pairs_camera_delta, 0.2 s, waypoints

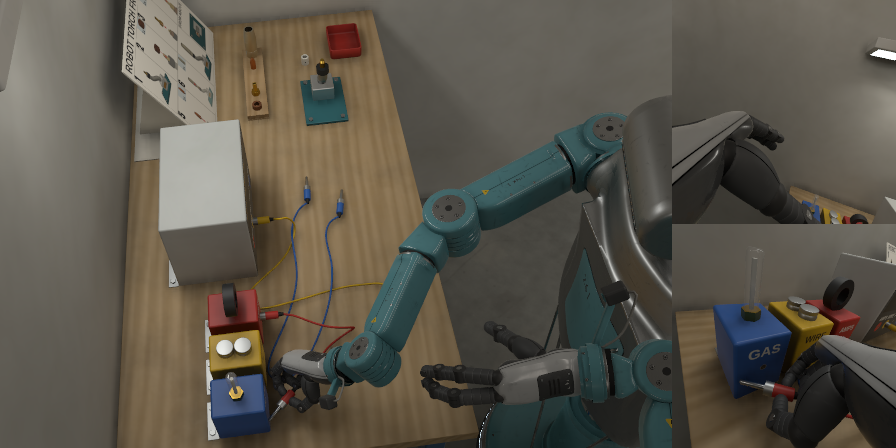R -86 309 1282, -32 79 52, -69 -57 44, 3, tips 17 34 107, 18 58 107, 7 45 63. L 154 155 889, -65 -18 74, 73 -41 55, 96, tips 15 12 123, 21 -106 124, 4 -106 125. Base. Camera 1244, -3 -59 -80

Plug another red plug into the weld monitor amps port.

R: position x=+35 y=-121 z=+34 rotation rx=-12.2 ry=-3.6 rz=+13.9 grip=-3 thumb thumb_x=+3 thumb_y=+19 thumb_z=-12 index index_x=+4 index_y=-16 index_z=-10 middle middle_x=+0 middle_y=+0 middle_z=+0 | L: position x=+0 y=-1 z=+0 | base forward=+0 left=+0 turn_left=+0.0
